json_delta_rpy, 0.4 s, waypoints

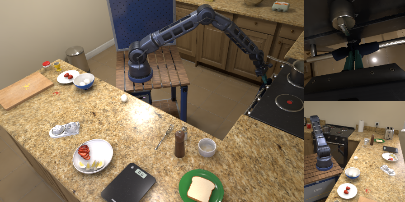R 339 861 788, 36 36 -86, 71 -70 0, 5. Camera 1718 -60 1965, -75 2 -67, 10 99 -8

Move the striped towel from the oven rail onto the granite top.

{"arm": {"position": {"x": 1.3, "y": 0.3, "z": -2.7}, "rotation": {"roll": -0.1, "pitch": 0.7, "yaw": -0.2}, "grip": 0.06}}
